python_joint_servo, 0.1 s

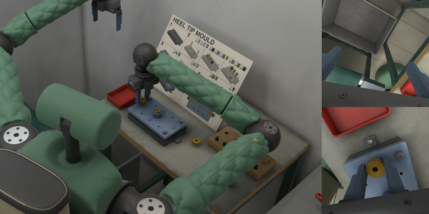R joints 87 16 -73 113 -87 106 -151, 591 127 74, 0 1 -100, 92 -39 -1, 29. L joints 93 57 -67 91 92 -115 35, 798 454 189, 0 0 -100, 0 -100 0, 110. Torso joints 462. Camera -594 -631 1283, 65 37 -66, 54 -84 6
right.servo_j([1.519, 0.281, -1.267, 1.967, -1.512, 1.844, -2.628])
right.gripper.move(0.029)
left.servo_j([1.622, 0.991, -1.172, 1.583, 1.602, -2.007, 0.605])
left.gripper.move(0.110)
torso.move(0.462)

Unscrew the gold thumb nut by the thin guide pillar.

right.servo_j([1.525, 0.280, -1.261, 1.963, -1.505, 1.847, -2.627])
right.gripper.move(0.025)
left.servo_j([1.632, 0.987, -1.174, 1.578, 1.605, -2.013, 0.604])
torso.move(0.456)
